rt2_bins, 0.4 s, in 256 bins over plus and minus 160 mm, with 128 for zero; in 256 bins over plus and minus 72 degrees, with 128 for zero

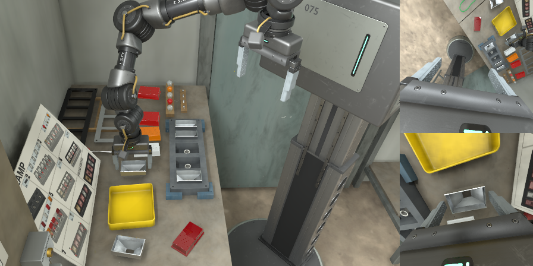R 410 -419 50, -1 0 -100, 78 -63 0, 99. L 314 -40 541, 0 0 -100, 0 -100 0, 110. Base. Camera 890 315 967, -55 -51 -66, -71 70 6

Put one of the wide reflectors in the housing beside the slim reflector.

0 128 128 127 128 127 128 75 128 128 128 128 128 128 0 128 128 128
